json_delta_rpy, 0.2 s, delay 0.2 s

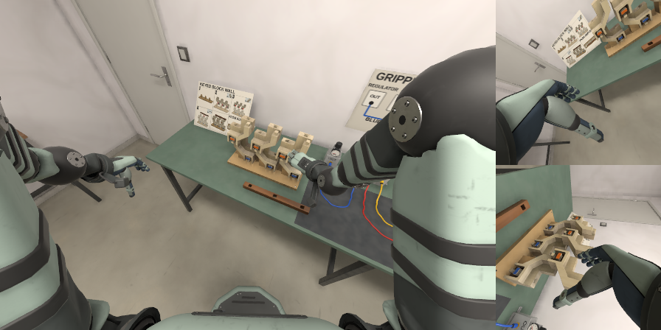R 540 -185 274, 60 -35 -71, 63 77 15, 81, tips 12 -8 104, 18 87 105, 3 87 105, -11 88 102. L 419 334 330, 0 0 -100, -100 0 0, 79, tips 13 7 104, 17 -85 105, 3 -85 106, -11 -86 102. Base. Camera 133 2 728, 67 1 -75, 2 -100 0

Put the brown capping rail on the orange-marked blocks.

{"right": {"position": {"x": -11.5, "y": 1.6, "z": -17.0}, "rotation": {"roll": 3.7, "pitch": 3.1, "yaw": -4.9}}, "left": {"position": {"x": 0.1, "y": 0.6, "z": -0.2}}}
